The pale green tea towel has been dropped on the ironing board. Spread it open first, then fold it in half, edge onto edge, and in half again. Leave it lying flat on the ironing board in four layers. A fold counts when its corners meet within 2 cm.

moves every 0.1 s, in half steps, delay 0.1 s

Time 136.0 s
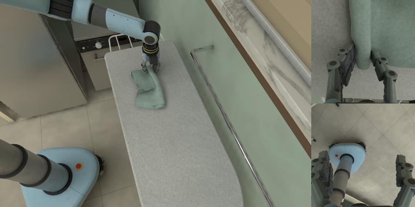C561 R443651187500600500453501412104e376620221 L505689397500600500404500470022e429606401

L492494498500500500490
L492490498500500500490
L495492499500500500492
L496494500500500500493
L497496499500500500493
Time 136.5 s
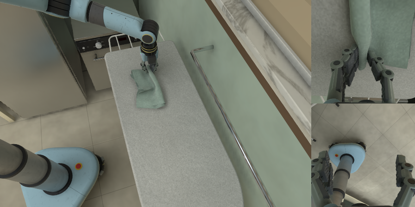C561 R443651187500600501453501412104e376620221 L504687396500600500405500470013e428605403

L497498499500500500493
L497500499500500500494
hold
L500498500
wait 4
L496502516500502500500
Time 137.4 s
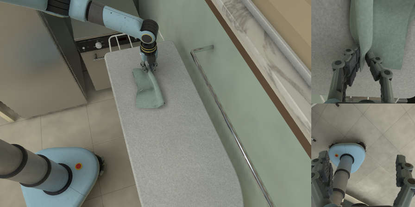C561 R443651187500600500453501412104e376620221 L504687396500600500405500470007e428605403

L492504535500504500500
L491502547500506500500
L491500547500510500500
L491500547500512500500
L490500546500510500500
